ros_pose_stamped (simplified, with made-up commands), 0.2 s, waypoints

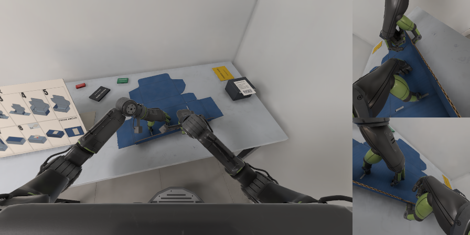R 442 -25 850, 9 1 -100, 98 16 9, 22, tips 16 21 106, 17 73 108, 6 44 75, -9 40 66, -21 39 59. L 452 87 817, 1 -1 -100, -34 94 -1, 69, tips 16 -5 125, 21 -90 125, 4 -89 125, -12 -90 122, -28 -92 108. Base. Head 0 55. Camera 93 0 1418, 57 0 -82, 0 -100 0
right_pose: {position: {x: 0.4421, y: -0.0246, z: 0.8496}, orientation: {x: 0.645, y: 0.763, z: 0.033, w: 0.029}}
right_gripper: {position: 0.0220}
right_thumb: {thumb_x: 0.0164, thumb_y: 0.0212, thumb_z: 0.1065}
right_index: {index_x: 0.0167, index_y: 0.0727, index_z: 0.1081}
right_middle: {middle_x: 0.0061, middle_y: 0.0436, middle_z: 0.0746}
right_ring: {ring_x: -0.0095, ring_y: 0.0402, ring_z: 0.0658}
right_little: {little_x: -0.0212, little_y: 0.0385, little_z: 0.0594}
left_pose: {position: {x: 0.4519, y: 0.0865, z: 0.8167}, orientation: {x: -0.175, y: 0.985, z: -0.006, w: 0.004}}
left_gripper: {position: 0.0695}
left_thumb: {thumb_x: 0.0158, thumb_y: -0.0048, thumb_z: 0.1246}
left_index: {index_x: 0.0210, index_y: -0.0896, index_z: 0.1252}
left_middle: {middle_x: 0.0036, middle_y: -0.0889, middle_z: 0.1250}
left_ring: {ring_x: -0.0125, ring_y: -0.0899, ring_z: 0.1216}
left_little: {little_x: -0.0275, little_y: -0.0917, little_z: 0.1082}
base: {forward: 0.0000, left: 0.0000, turn_left: 0.000}
head: {pan: 0.000, tilt: 0.961}

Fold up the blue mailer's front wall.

right_pose: {position: {x: 0.4429, y: -0.0250, z: 0.8480}, orientation: {x: 0.646, y: 0.762, z: 0.032, w: 0.029}}
right_gripper: {position: 0.0189}
right_thumb: {thumb_x: 0.0169, thumb_y: 0.0236, thumb_z: 0.1069}
right_index: {index_x: 0.0167, index_y: 0.0726, index_z: 0.1080}
right_middle: {middle_x: 0.0061, middle_y: 0.0436, middle_z: 0.0747}
right_little: {little_x: -0.0210, little_y: 0.0384, little_z: 0.0593}
left_pose: {position: {x: 0.4505, y: 0.0871, z: 0.8132}, orientation: {x: -0.174, y: 0.985, z: -0.002, w: 0.000}}
left_gripper: {position: 0.0706}
left_thumb: {thumb_x: 0.0157, thumb_y: -0.0041, thumb_z: 0.1246}
left_index: {index_x: 0.0210, index_y: -0.0898, index_z: 0.1252}
left_middle: {middle_x: 0.0047, middle_y: -0.0899, middle_z: 0.1259}
left_ring: {ring_x: -0.0125, ring_y: -0.0897, ring_z: 0.1216}
left_little: {little_x: -0.0274, little_y: -0.0920, little_z: 0.1089}
base: {forward: -0.0001, left: 0.0000, turn_left: 0.000}
